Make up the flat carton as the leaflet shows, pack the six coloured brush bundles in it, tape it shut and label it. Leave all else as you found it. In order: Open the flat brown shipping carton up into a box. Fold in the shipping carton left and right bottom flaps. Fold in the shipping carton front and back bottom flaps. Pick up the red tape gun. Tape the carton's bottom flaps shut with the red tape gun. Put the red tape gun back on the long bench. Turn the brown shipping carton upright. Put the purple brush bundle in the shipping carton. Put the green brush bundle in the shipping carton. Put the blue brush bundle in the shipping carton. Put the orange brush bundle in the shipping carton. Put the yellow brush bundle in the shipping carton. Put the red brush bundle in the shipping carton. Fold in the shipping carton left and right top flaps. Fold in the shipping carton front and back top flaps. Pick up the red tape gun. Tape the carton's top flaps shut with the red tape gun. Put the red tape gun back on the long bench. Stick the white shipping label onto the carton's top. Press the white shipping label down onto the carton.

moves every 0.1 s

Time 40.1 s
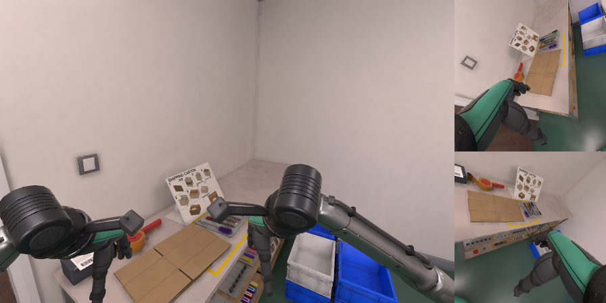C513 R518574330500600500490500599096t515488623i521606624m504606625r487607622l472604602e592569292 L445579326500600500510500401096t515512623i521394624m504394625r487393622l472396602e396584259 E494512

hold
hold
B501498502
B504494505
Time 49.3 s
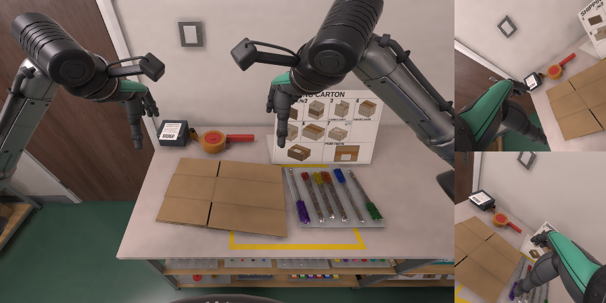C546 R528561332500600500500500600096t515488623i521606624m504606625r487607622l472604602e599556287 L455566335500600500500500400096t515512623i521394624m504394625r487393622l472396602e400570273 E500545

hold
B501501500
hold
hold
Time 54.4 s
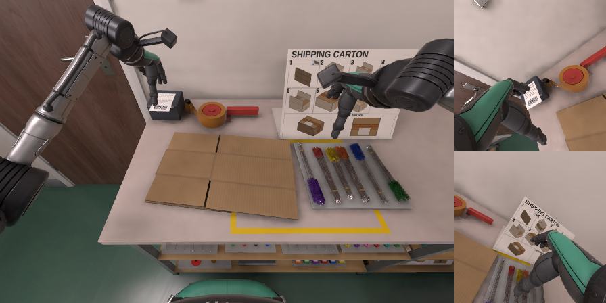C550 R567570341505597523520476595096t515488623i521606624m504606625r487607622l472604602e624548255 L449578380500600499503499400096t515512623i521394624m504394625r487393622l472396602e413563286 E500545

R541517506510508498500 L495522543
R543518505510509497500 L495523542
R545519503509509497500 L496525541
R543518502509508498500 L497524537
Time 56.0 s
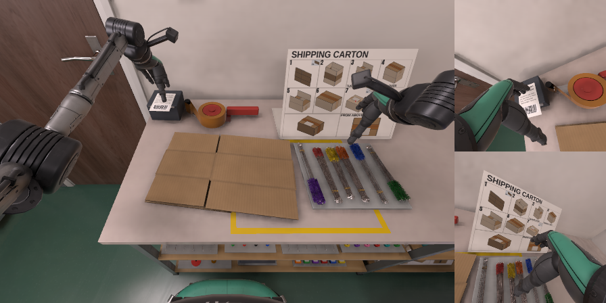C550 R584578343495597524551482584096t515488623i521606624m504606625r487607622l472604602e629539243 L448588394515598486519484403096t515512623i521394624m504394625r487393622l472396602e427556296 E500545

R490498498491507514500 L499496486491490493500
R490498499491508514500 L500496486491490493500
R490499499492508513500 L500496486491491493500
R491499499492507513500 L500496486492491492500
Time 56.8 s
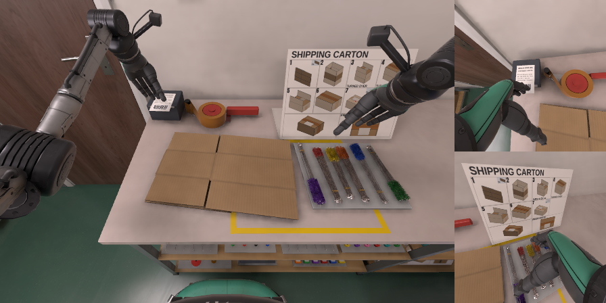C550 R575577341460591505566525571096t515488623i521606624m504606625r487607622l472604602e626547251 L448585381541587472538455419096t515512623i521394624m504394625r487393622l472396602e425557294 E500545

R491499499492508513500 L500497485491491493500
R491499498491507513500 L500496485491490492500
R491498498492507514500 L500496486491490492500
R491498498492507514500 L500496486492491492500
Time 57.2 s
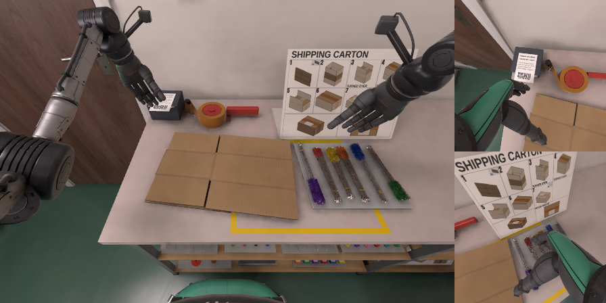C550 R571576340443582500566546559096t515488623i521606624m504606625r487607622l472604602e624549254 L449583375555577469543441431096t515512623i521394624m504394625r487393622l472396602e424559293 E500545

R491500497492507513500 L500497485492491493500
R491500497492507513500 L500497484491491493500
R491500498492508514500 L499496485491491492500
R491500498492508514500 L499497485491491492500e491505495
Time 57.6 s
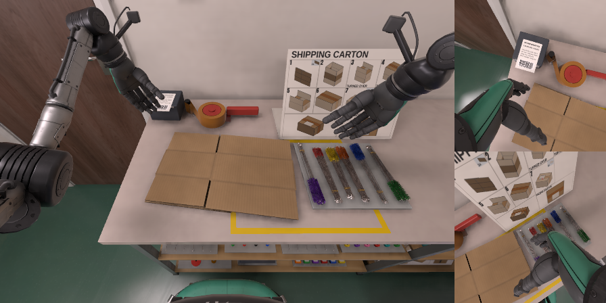C550 R566576339428569499561565545096t515488623i521606624m504606625r487607622l472604602e623552255 L449581369567567468545429445096t515512623i521394624m504394625r487393622l472396602e422562291 E500545

R491500498492507513500e499502501 L500496485491490493500e487504493
R490500498492507513500 L500497485491490493500e486504492
R490499498492507514500 L500496485492491492500e487504491
R490500498492507514500 L500496484492491492500e486504490
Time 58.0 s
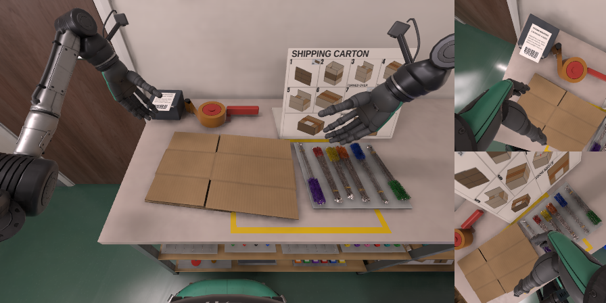C550 R561575338416554499551580531096t515488623i521606624m504606625r487607622l472604602e622553255 L450579363578556471543419460096t515512623i521394624m504394625r487393622l472396602e417564288 E500545

R491500498492507514500 L500496484491491492500e486504489
R490500497491508513500 L499497484491491492500e486504489
R490500497491508513500 L499497484491491492500e486505488
R490499497492507514500 L500496485492490492500e485504487
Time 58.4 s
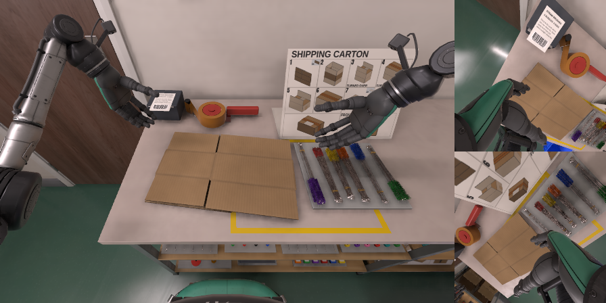C550 R557574337407537504537592515096t515488623i521606624m504606625r487607622l472604602e622555254 L450577356587543477538410477096t515512623i521394624m504394625r487393622l472396602e411565283 E500545

R490500496492507514500 L500497485491490492500e484504487
R490499496492507513500 L500497484491491492500e484503486
R489500496492507513500 L500497484492491493500e484503484
R490499497493507513500 L500496485492491493500e484501484
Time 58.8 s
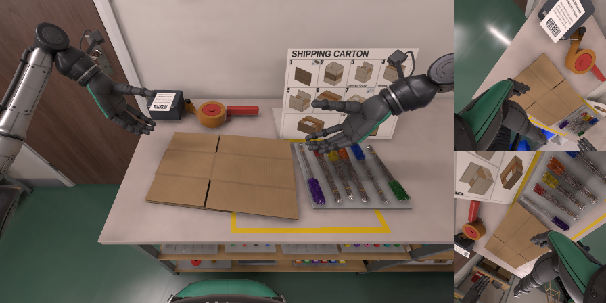C550 R552574336402519511519598501096t515488623i521606624m504606625r487607622l472604602e622557252 L451576350594531486530405493096t515512623i521394624m504394625r487393622l472396602e404567277 E500545

R494500497495504509500 L500498490
L499500496498499498500
L500500500
hold
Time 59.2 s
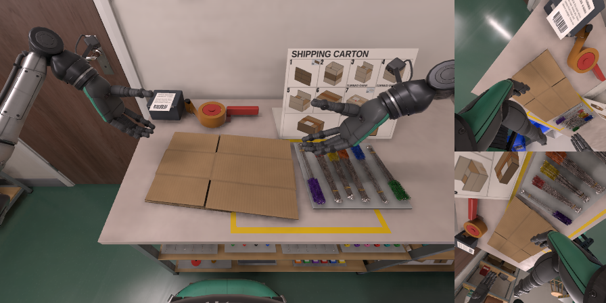C550 R552573336402514512514599498096t515488623i521606624m504606625r487607622l472604602e622558250 L451575349595528487528404497096t515512623i521394624m504394625r487393622l472396602e401567274 E500545

L500499500500500500500
hold
Lt505497501i500497499m500499500
Lt534476502i501487494m500492499r500497499
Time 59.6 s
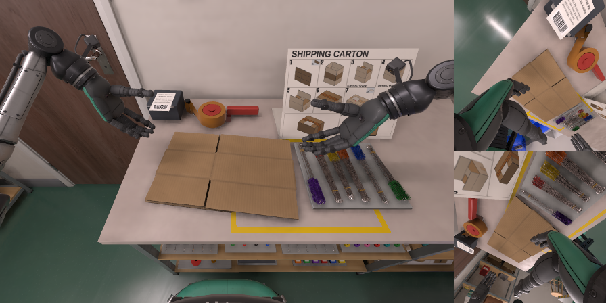C550 R552573336402514512514599498096t515488623i521606624m504606625r487607622l472604602e622558250 L451575349595528487528404497096t518510624i521393624m504393625r487393622l472396602e402567274 E500545

Lt557446489i503478488m500478495r499488496l498496497
Lt553420469i505468477m500465486r497475488l494493495
Lt516411453i505474479m500468484r496472484l491487489
Lt487433461m500480486r497480486l490484486
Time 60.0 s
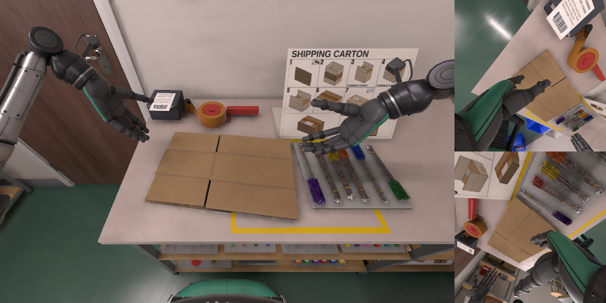C550 R551573336402514512514599498096t515488623i521606624m504606625r487607622l472604602e622558250 L451575349595528487528404497047t577420589i526360601m504356611r484366608l466388597e402567274 E500545

Li501496495m500490491r498490491l493489489
Li500497496m501493493r499494494l496494493
Lt492496499r499494493l499497496
Rt505503501i500503499m500501500 Lt496498499i500498498l499495494
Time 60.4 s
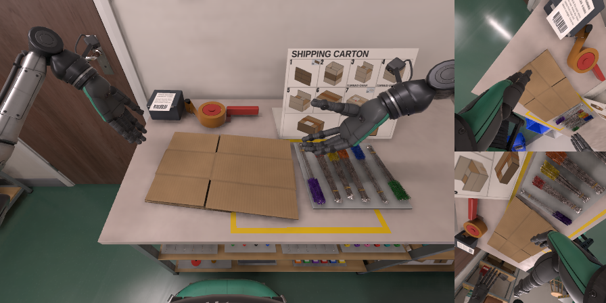C550 R551573336402514512514599498096t515488623i521606624m504606625r487607622l472604602e622558250 L451575349595528487528404497030t557397575i527356596m505347603r483357599l461381591e402567274 E500545

Rt534524502i501513494m500508499r500503499 Lm500499499
Rt557554489i503522488m500522495r499512496l498504497 Lt499499499l499496495
Rt553580469i505532477m500535486r497525488l494507495
Rt516589453i505526479m500532484r496528484l491513489
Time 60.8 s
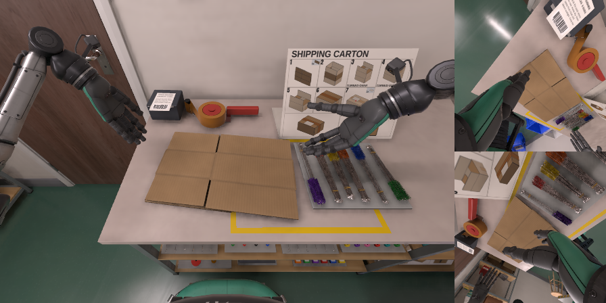C550 R552573336402514512514599498068t578551606i525633608m504635617r486625614l469607601e622558250 L451575349595528487528404497029t555396574i527356597m505347602r483355597l461379588e402567274 E500545

Rt486567460m501520486r497520486l490516486
Ri501504495m501510491r498511491l493511489
Rt487513492i500503496m500507492r499507493l496506493
Rt494505498m500505495r499506494l499503496
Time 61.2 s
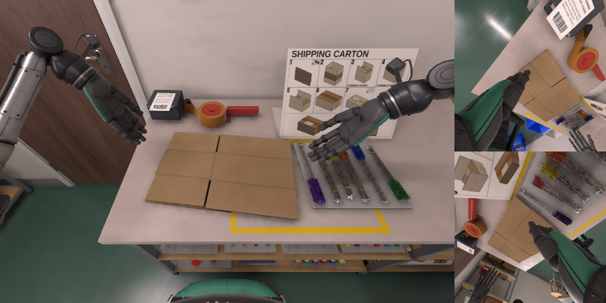C550 R552573336402514512514599498029t559602575i526641601m504651604r483642601l461618591e622558250 L451575349595528487528404497029t555396574i527356597m505347602r483355597l461379588e402567274 E500545

R499506500t496502499l499505494 L501506500
R498516500t497501501 L502516500e494500494
R498524500t497501500i501503496l499504495 L503524499
R499527499t494502500 L502526499
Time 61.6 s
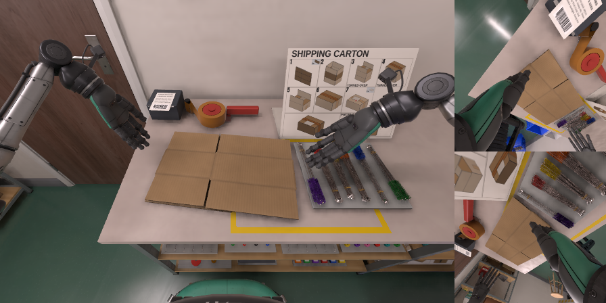C550 R551580336402514512513599498028t555604575i527642599m504653602r483645598l461621588e621560250 L452582348595528487528404497029t555396574i527356597m505347602r483355597l461379588e400568273 E500545

R499527499t499501499 L503527499
R499528499t502500500i500503496 L503527499
R500528500 L503527500
R500527500i500502497 L503527500
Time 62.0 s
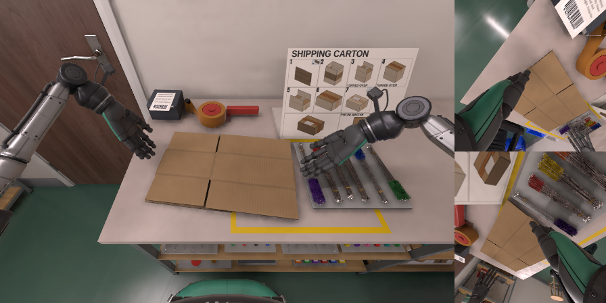C550 R551592335402514512513599498029t557603574i527642599m504653602r483645598l461621588e620563248 L453593348595528487527404497029t555396574i527356597m505347602r483355597l461379588e401571270 E500545

R500521500i500502497 L503521500
R500511500t500501500 L502510500
Rt499500500i500503496
Rt501500500
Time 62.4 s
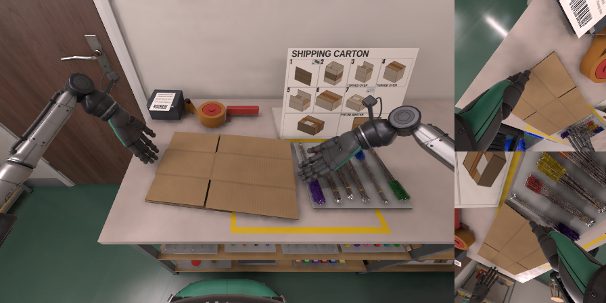C550 R551596336402514512514599498029t557603574i526642599m504653602r483645598l461621588e619565248 L453598348595528487528404497029t555396574i527356597m505347602r483355597l461379588e402573270 E500545

Rt497501500
Rt499501500
Rt497501500 L499500500
R500502500i500502498 L500503499
R500505501t501500500i501503496 L500505499e498499498
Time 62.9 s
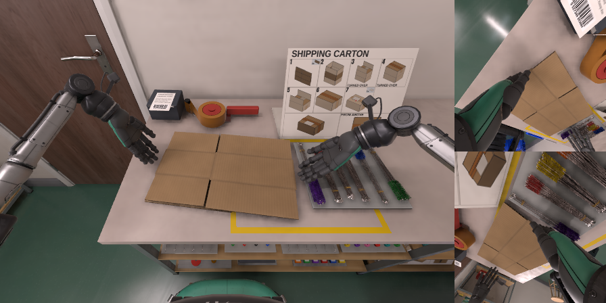C550 R551597336402514512514599498028t555604574i526643598m504653602r483645598l461621588e619565248 L453598348595528487528404497029t555396574i527356597m505347602r483355597l461379588e402573269 E500545

R500506501t501500500i500502497 L501506499
R499505501i500502498 L501505500
R497503501i500499501
R495501501t499500500l500499500 L501501500
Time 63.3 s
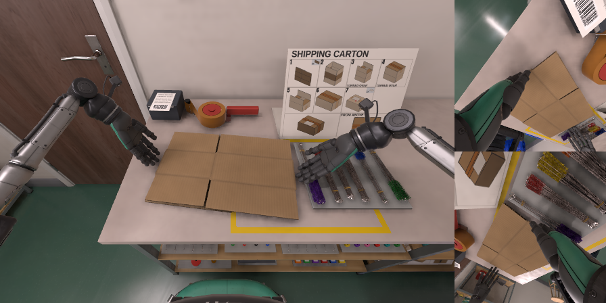C550 R550599336402514512514599498030t556604574i527644596m504653602r483645598l460621587e618566248 L454600348595528487528404497029t555396574i527356597m505347602r483355597l461379588e402573269 E500545

R493500501 L501500500
R493499501
R496499500l499504495 L501500500
Lm500499499
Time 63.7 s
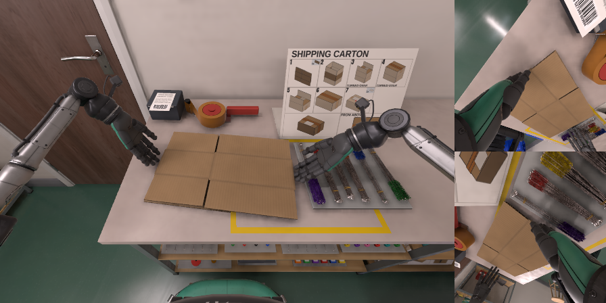C550 R548599336402514512514599498029t555604574i527643597m505653602r483645598l461619590e618567249 L454600348595528487528404497029t555396574i527356597m504347602r483355597l461379588e402573269 E500545

R500500500500501500500l499504495
hold
hold
R498499500
R496499500
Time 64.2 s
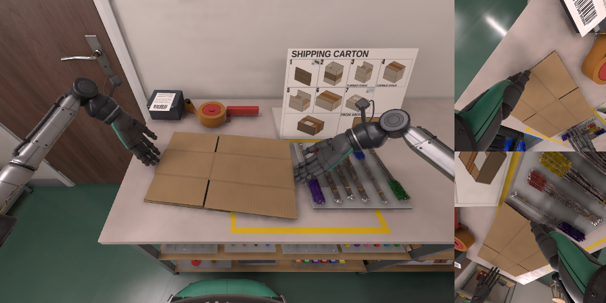C550 R548599336402514513514599498029t555604574i527643597m505653602r483645598l461620588e618567249 L454600348595528487528404497029t555396574i527356597m504347602r483355597l461379588e402573269 E500545

R496496500
R498493500
R499489501
R498488501
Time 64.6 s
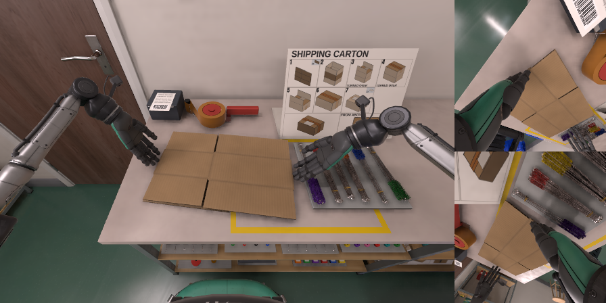C550 R547596337402514513514599498029t555604574i527643597m505654601r483645598l461620588e618566250 L454600348595528487528404497029t555396574i527356597m504347602r483355597l461379588e402573269 E500545

R498488500
R499488500
R499489500
R498489500
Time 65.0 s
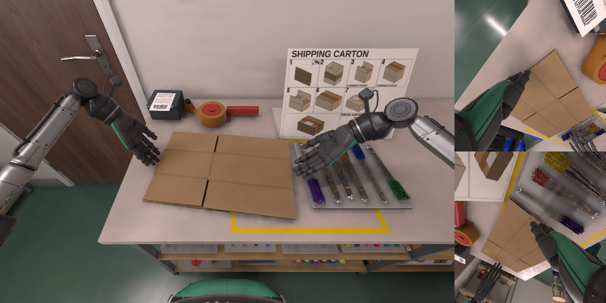C550 R546591337402514513514599498029t555604574i527643597m505653602r483645598l461620588e618565250 L454600348595528487528404497029t555396574i527356597m504347602r483355597l461379588e402573269 E500545

R498490500
R498490500 Lm500499498
R497490501
R496489501
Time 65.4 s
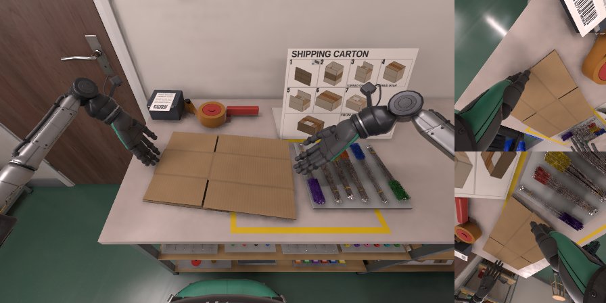C550 R545587337402514513514599498029t555604574i527643597m505653602r483645598l461621588e619564251 L454600348595528487528404497029t555396574i527356597m504347602r483355597l461379588e402573269 E500545

R496490501 Lm500500499
R496490500 Lm500501500
R496490499
R496490499 Lm500499500
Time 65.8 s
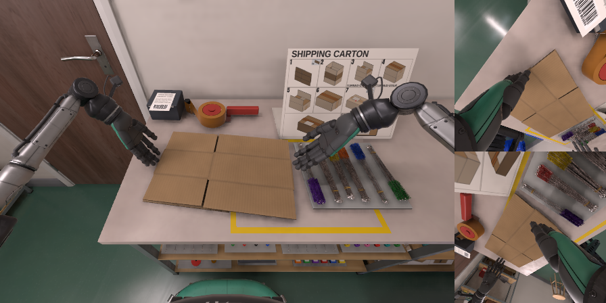C550 R543583337402514513514599498029t555604574i527643597m505653602r483645598l461621588e618564252 L454600348595528487528404497029t555396574i527356597m504348601r483355597l461379588e402573269 E500545

R496490500 Lm500501502
R496490501 Lm500500501
hold
R499498500 Lm500500501
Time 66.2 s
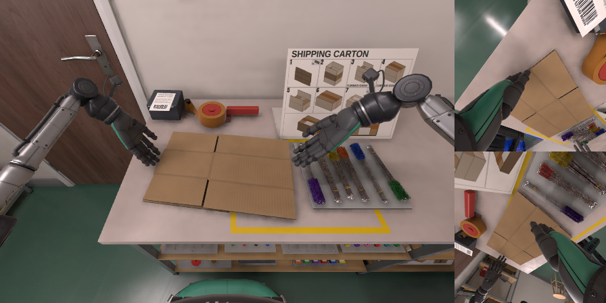C550 R542580337402514513514599498029t555604574i527643597m505653602r483645598l460621588e618563254 L454600348595528487528404497029t555396574i527356597m504347602r483355597l461379588e402573269 E500545

hold
Lm500499499
R502501500
R510510499501500503500 Lm500499498
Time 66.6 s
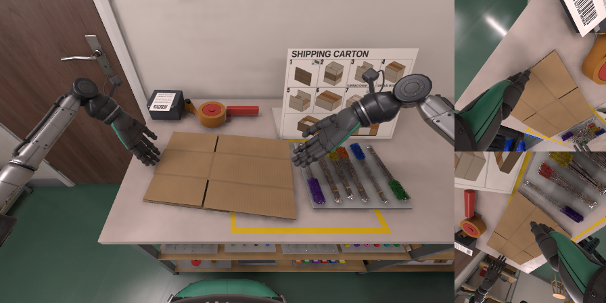C550 R542580337402514513514599498029t555604574i527643597m505653602r483645598l460621588e618563254 L454600348595528487528404497029t555396574i527356597m504347603r483355597l461379588e402573269 E500545

R519519498501500505500 Lm500499499
R522524497501500507500
R520523498501500507500
R514521499501500507500 Lm500499499
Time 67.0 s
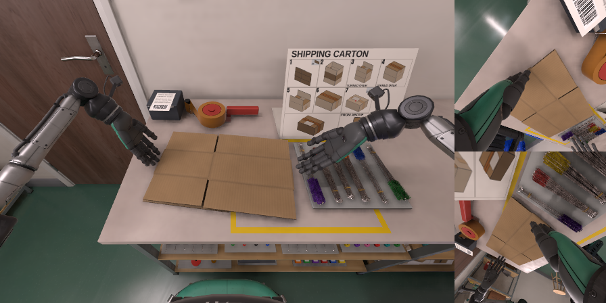C550 R550588336401505513505600499029t555604574i527643597m505653602r483645598l460621588e619565247 L454600348595528487528404497029t555396574i527356597m504347602r483355597l461379588e402573269 E500545

R509518499501500506500
R505516499500500504500 Lm500499498
R504515500500500502500
R502514500500500502500
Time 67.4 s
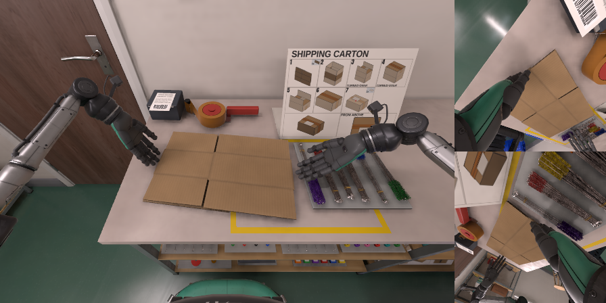C550 R553595336401498513498600500029t555604574i527643597m505653602r483645598l460621588e618568245 L454600348595528487528404497029t555396574i527356597m504347602r483355597l461379588e402573269 E500545

R502512500 Lm500499499
R501507499500500501500l500499500
hold
Ll500501500
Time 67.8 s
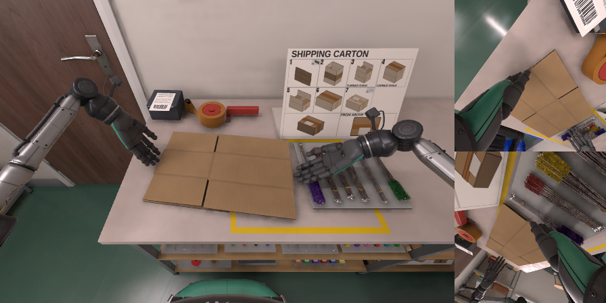C550 R553598336401497513496600500029t555604574i527643597m505652603r483645598l461619590e617569245 L454600348595528487528404497029t555396574i527356597m504347602r483355597l460379588e402573269 E500545

Rl499504495
R499500500
R497500500 Ll499496495
R495500500m499501500
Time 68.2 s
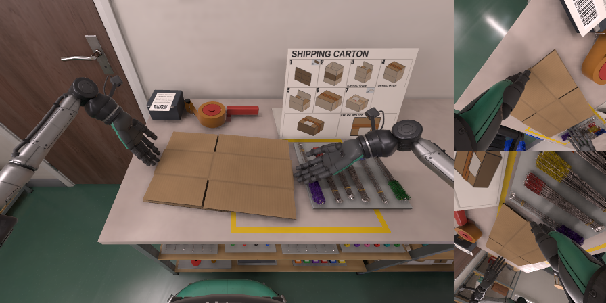C550 R553598336401497513497600500029t555604574i527643597m505652603r483645598l460621588e617569245 L454600348595528487528404497029t555396574i527356597m504347602r483355597l461381590e402573269 E500545

R494500501
R494500501m499501499
R494500501m500499501
R494500500m500497503 Lm500499499
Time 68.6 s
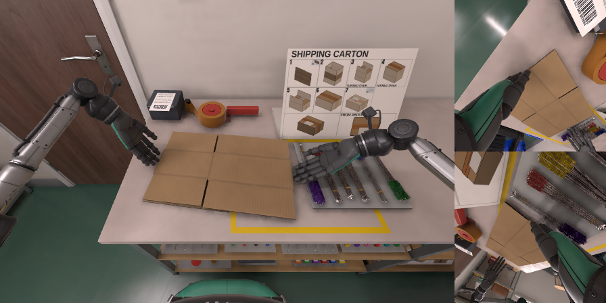C550 R551598336401497513497600500029t555604574i527643597m504652604r483645598l460621588e617570246 L454600348595528487528404497029t555396574i527356597m504346601r483355597l461379588e402573269 E500545

R495500500m500502497
hold
Rm500503495 Lm500501501
Lm500501502
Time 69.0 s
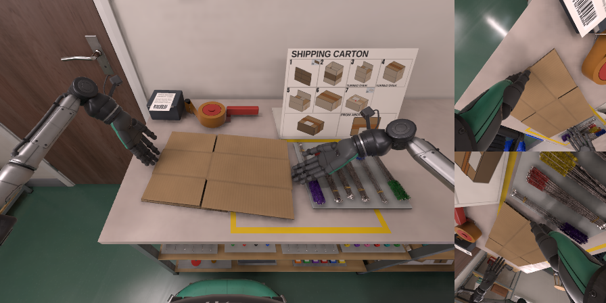C550 R550598336401498513498600500029t555604574i527643597m504652604r483645598l460621588e617570246 L454600348595529487529404497030t555396574i527356597m505345600r483355597l461379588e402573269 E500545

Rm500503495
R497499501m501502495
R495498501 Lm500503503
R495495501m501499499 Lm499504504
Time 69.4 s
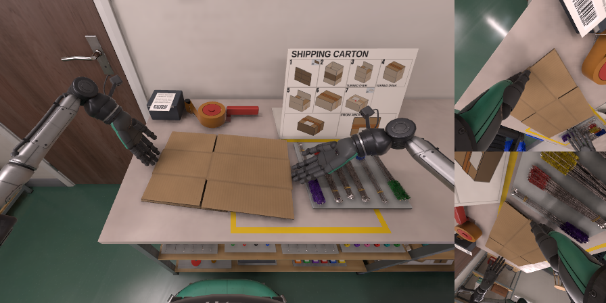C550 R549598336401498513498600500030t555604574i527643597m504654600r483645598l460621588e617570246 L454600348595529487529404497030t555396574i527356597m505345601r483355597l461379588e402573269 E500545

R496491501m500502496l500499500
R498489501m500499501 Lm499501501
R498488500 L502500499m500501502
R498488500m500497505l499504495
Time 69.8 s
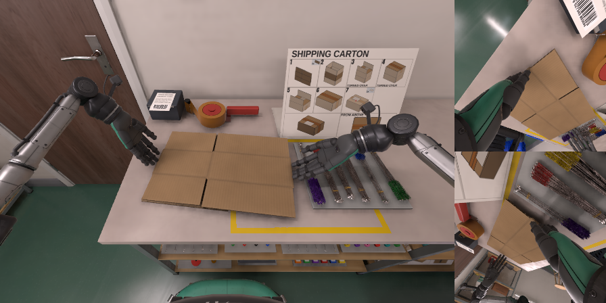C550 R548594336401497513497600500031t555604574i527643597m505657595r483645598l461618591e617569246 L454600348595529487529404497030t555396574i527356597m504346601r483355597l460379588e402573269 E500545

R497489500m500496505 Lm500502502
R497489500m500495506 Lm500502502
R497489500m500493508
R497489500m500495507
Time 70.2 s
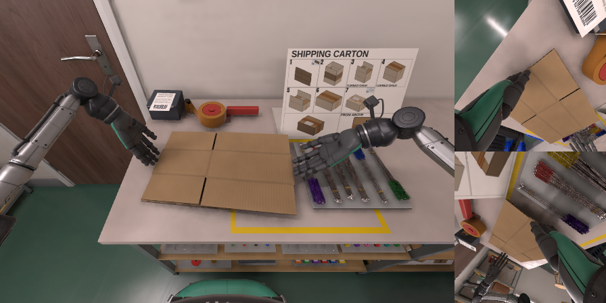C550 R548590336401498513498600500031t555604574i527643597m505657596r483645598l460620588e618568247 L454600348595529487529404497030t555396574i527356597m504345600r483355597l460379588e402573269 E500545

R496489501m500495508 Lm500503503
R495489501m500494508
R494490501 Lm500504504
R493490501m500494508 Lm500504505
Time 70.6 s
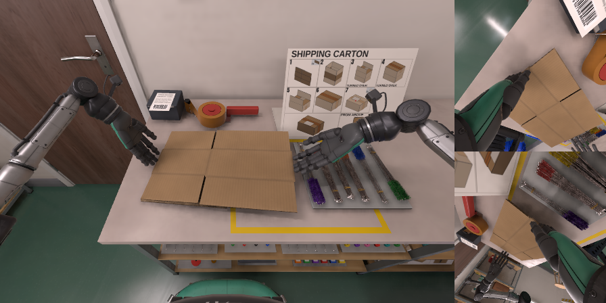C550 R547586337401499513499600500031t555604574i527643597m505657597r483645598l460621588e618567248 L454600348595529487529404497030t555396574i527356597m504345600r483355597l460379588e402573269 E500545

R493490500m500494507
R495493500m500493508
Rm500490511 Lm500506506
Rm500489512 Lm499506507
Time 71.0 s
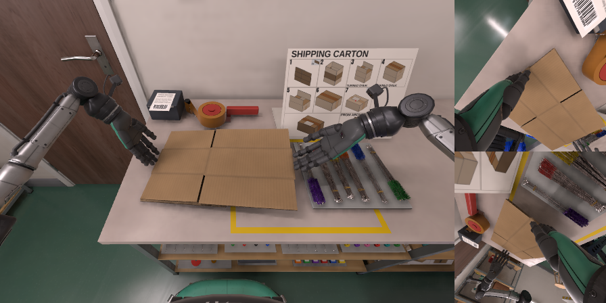C550 R546583337401499513499600500031t555604574i527643597m505657597r483645598l460621588e618566249 L454600348595530487529405497030t555396574i527356597m505345600r483355597l460379588e402573269 E500545

Rm500489512 Lm499507507
Rm500489512
R495499500501500504500m499489512 Lm500507508
R494498501501500505500m499491510
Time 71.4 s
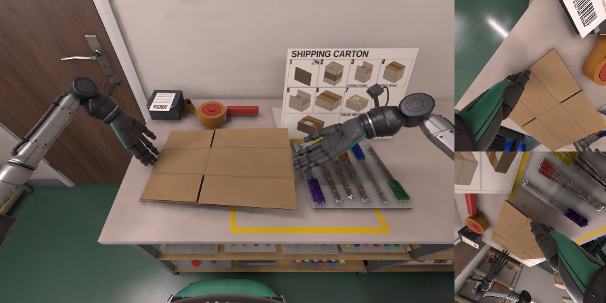C550 R546583337401499513499600500030t555604574i527643597m504655599r483645598l460621588e619566248 L453600348595530487530405496030t555396574i527356597m504345599r483355597l460379588e401573269 E500545

R493497500501500506500m500491510 Lm500507508
R493497500m500491511 Lm500509509
R493498500500500505500m501490512l500502497 Lm500509510
Rm500487514
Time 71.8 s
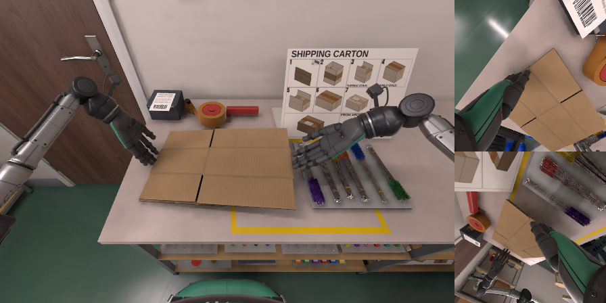C550 R546582337401497513497600500031t555604574i527643597m504657597r483645598l460621588e618566249 L453600348594531487530405496031t555396574i527356597m504344598r483355597l460379588e401573269 E500545

Rm501486515
Ll500501500
Rm501487513 Lm500511512
Rm500487513
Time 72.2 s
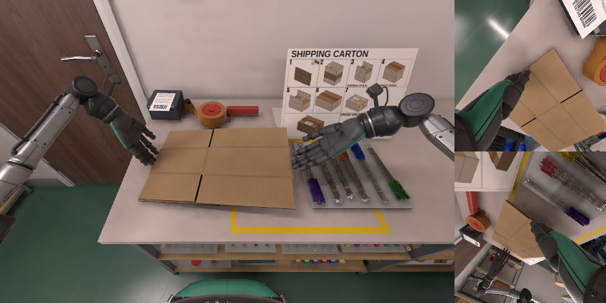C550 R546582337401497513497600500030t555604574i527643597m505655600r483645598l461621588e618566249 L453600348594531487531405496031t555396574i527356597m504343598r483355597l461381590e401573269 E500545

R492498501m500487513 Lm500512513l499496495
R490496501
R489495501 Lm500513514
R488496500m500487513
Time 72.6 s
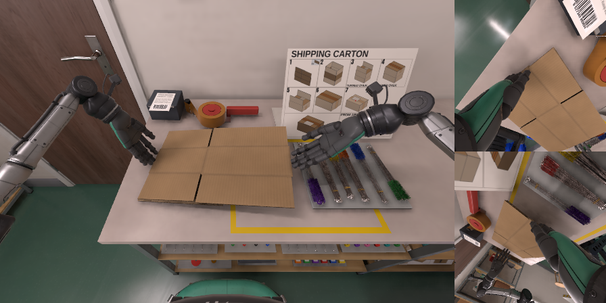C550 R545581337401498513498600500030t555604574i527643597m504655600r483645598l461621588e618566249 L453600348594532487531405496031t555396574i527356597m504343598r483355597l460380588e401573269 E500545

Rm500486513 Lm500514515
R491499500
R493499501501500506500m500485515 Lm500515516
Rm500485515 Lm500516517
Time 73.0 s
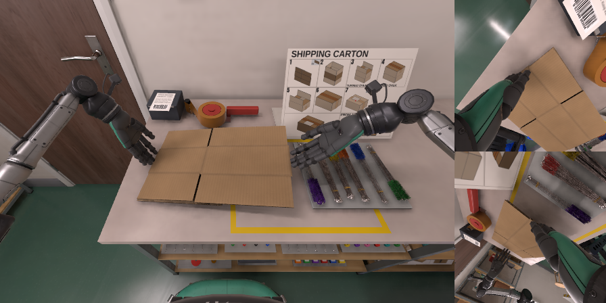C550 R544580337401498513498600500030t555604574i527643597m504655600r483645598l461621588e618566250 L453600348594532487532405496031t555396574i527356597m504343598r483355597l460379588e401572270 E500545

R493500500 Lm501517518
R496505499m500484515 Lm501518518
R500509499501500505500m500483516
R502511500500500504500
